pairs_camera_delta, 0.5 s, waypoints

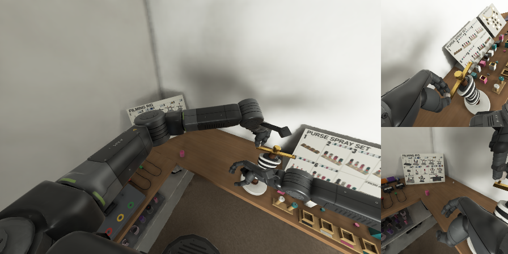R 194 221 558, -57 63 52, -6 -66 75, 41, tips 14 19 124, 24 75 125, 6 74 125, -10 41 66, -22 40 59. L 296 69 545, 12 78 62, -79 45 -41, 7, tips 15 -35 125, 23 -57 125, 6 -58 125, -10 -43 56, -22 -42 51. Base. Head 15 42. Camera 1498, 0 -75 -66

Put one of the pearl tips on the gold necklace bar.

R: position x=+0 y=+0 z=+0 rotation rx=+0.0 ry=+0.0 rz=+0.0 grip=+1 thumb thumb_x=-1 thumb_y=+0 thumb_z=+0 middle middle_x=+0 middle_y=+1 middle_z=+0 ring ring_x=+0 ring_y=+0 ring_z=+0 little little_x=+0 little_y=+0 little_z=-1 | L: position x=-2 y=+6 z=+4 rotation rx=+0.0 ry=+0.0 rz=+0.1 grip=-7 thumb thumb_x=+2 thumb_y=-16 thumb_z=-5 index index_x=-2 index_y=+9 index_z=-3 middle middle_x=+0 middle_y=+7 middle_z=-3 ring ring_x=+0 ring_y=+1 ring_z=+0 little little_x=+1 little_y=+1 little_z=+1 | head pan=+0.1 tilt=+0.0
